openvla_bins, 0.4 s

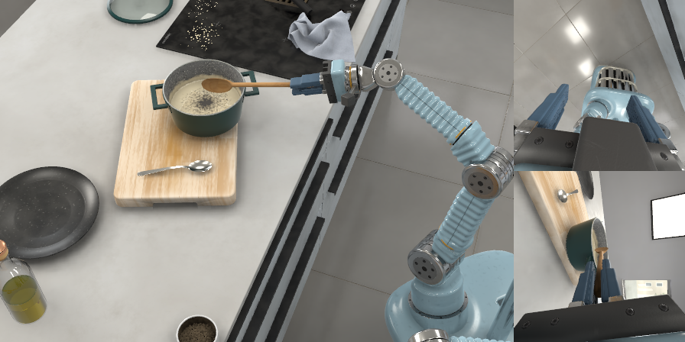R 95 -204 1716, -96 9 27, -26 -65 -72, 12. L 296 451 1344, 3 65 76, -40 -69 60, 94. Camera 2284, -2 -65 -76

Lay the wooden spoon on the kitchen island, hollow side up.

128 128 128 132 128 127 1 128 128 128 128 128 128 255
